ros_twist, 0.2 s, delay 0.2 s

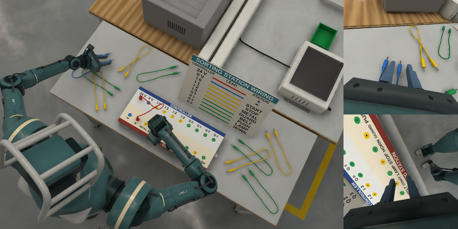R 353 -151 118, -3 -10 -99, -96 29 0, 30. L 592 322 34, 66 -37 -65, -48 -88 0, 31. Base. Camera 111 -325 1511, 25 13 -96, 49 -87 1

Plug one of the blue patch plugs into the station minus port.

right_twist: {linear: {x: 0.000, y: 0.000, z: 0.000}, angular: {x: 0.00, y: 0.00, z: 0.00}}
right_gripper: {position: 0.030}
left_twist: {linear: {x: -0.001, y: 0.004, z: -0.020}, angular: {x: 0.00, y: 0.00, z: 0.00}}
left_gripper: {position: 0.031}
cmd_vel: {linear: {x: 0.000, y: 0.000}, angular: {z: 0.00}}
